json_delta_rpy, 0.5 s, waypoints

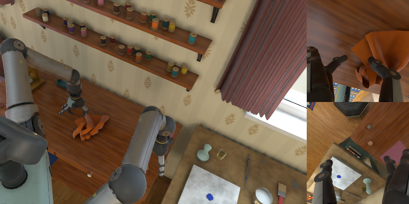R 556 66 1076, 0 0 -100, 0 100 0, 126, tips 0 -76 145, 23 102 129, 0 74 147, -23 102 129. L 281 573 854, 1 0 -100, 91 -42 1, 51, tips 0 35 145, 23 -99 133, 0 -34 147, -23 -99 133. Camera 225 -409 2016, 33 61 -72, 93 -33 15

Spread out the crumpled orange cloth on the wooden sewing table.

{"right": {"position": {"x": -0.1, "y": -0.1, "z": 0.0}, "rotation": {"roll": 0.1, "pitch": -0.1, "yaw": 0.0}, "thumb": {"thumb_x": 0.0, "thumb_y": 0.2, "thumb_z": 0.1}, "index": {"index_x": 0.0, "index_y": -0.1, "index_z": 0.1}, "ring": {"ring_x": 0.0, "ring_y": -0.1, "ring_z": 0.1}}, "left": {"position": {"x": 0.4, "y": -2.0, "z": -9.0}, "thumb": {"thumb_x": 0.0, "thumb_y": -0.3, "thumb_z": 0.2}, "index": {"index_x": 0.0, "index_y": -4.3, "index_z": -4.2}, "middle": {"middle_x": 0.0, "middle_y": -0.4, "middle_z": 0.1}, "ring": {"ring_x": 0.0, "ring_y": -4.3, "ring_z": -4.2}}}
